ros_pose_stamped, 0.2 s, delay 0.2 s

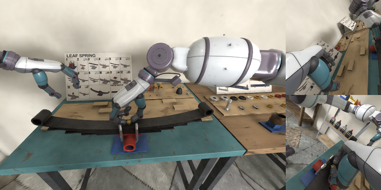R 574 28 99, -3 6 -100, -32 95 7, 6, tips 24 39 133, 26 77 135, 9 54 92. L 718 298 170, 17 -20 -97, -63 73 -26, 57, tips 21 -19 153, 30 -97 155, 6 -96 155. Base. Head -4 31. Camera 269 -6 398, 85 -6 -52, -7 -100 0
right_pose: {position: {x: 0.5738, y: 0.0281, z: 0.0989}, orientation: {x: 0.161, y: -0.986, z: -0.034, w: 0.007}}
right_gripper: {position: 0.0061}
right_thumb: {thumb_x: 0.0243, thumb_y: 0.0391, thumb_z: 0.1334}
right_index: {index_x: 0.0265, index_y: 0.0770, index_z: 0.1353}
right_middle: {middle_x: 0.0089, middle_y: 0.0543, middle_z: 0.0924}
left_pose: {position: {x: 0.7184, y: 0.2979, z: 0.1696}, orientation: {x: -0.345, y: 0.929, z: -0.124, w: 0.046}}
left_gripper: {position: 0.0570}
left_thumb: {thumb_x: 0.0213, thumb_y: -0.0190, thumb_z: 0.1529}
left_index: {index_x: 0.0299, index_y: -0.0967, index_z: 0.1548}
left_middle: {middle_x: 0.0058, middle_y: -0.0961, middle_z: 0.1547}
base: {forward: 0.0000, left: 0.0000, turn_left: 0.000}
head: {pan: -0.070, tilt: 0.542}

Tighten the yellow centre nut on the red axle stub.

right_pose: {position: {x: 0.5738, y: 0.0286, z: 0.0987}, orientation: {x: 0.161, y: -0.986, z: -0.034, w: 0.008}}
right_gripper: {position: 0.0033}
right_thumb: {thumb_x: 0.0243, thumb_y: 0.0381, thumb_z: 0.1334}
right_index: {index_x: 0.0272, index_y: 0.0684, index_z: 0.1354}
right_middle: {middle_x: 0.0089, middle_y: 0.0545, middle_z: 0.0922}
left_pose: {position: {x: 0.7185, y: 0.2980, z: 0.1695}, orientation: {x: -0.345, y: 0.929, z: -0.124, w: 0.046}}
left_gripper: {position: 0.0567}
left_thumb: {thumb_x: 0.0213, thumb_y: -0.0193, thumb_z: 0.1528}
left_index: {index_x: 0.0298, index_y: -0.0966, index_z: 0.1548}
left_middle: {middle_x: 0.0058, middle_y: -0.0960, middle_z: 0.1547}
base: {forward: -0.0001, left: 0.0000, turn_left: 0.000}
